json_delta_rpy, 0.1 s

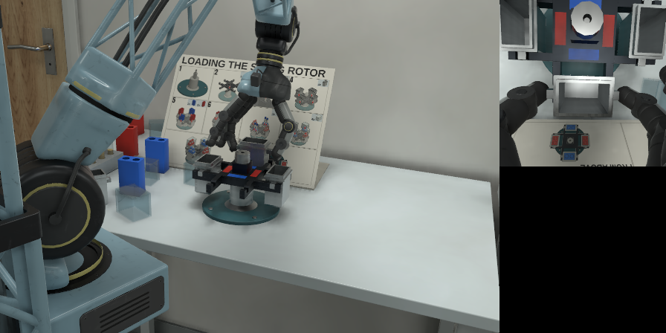R 610 97 118, -31 -10 -95, -37 93 2, 79, tips 0 -52 176, 30 95 176, 0 50 178, -30 95 176. Base. Camera -278 -663 514, 70 61 -36, 67 -74 3

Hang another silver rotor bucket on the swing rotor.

{"arm": {"position": {"x": -0.7, "y": -0.1, "z": -2.2}, "grip": 0.42}}
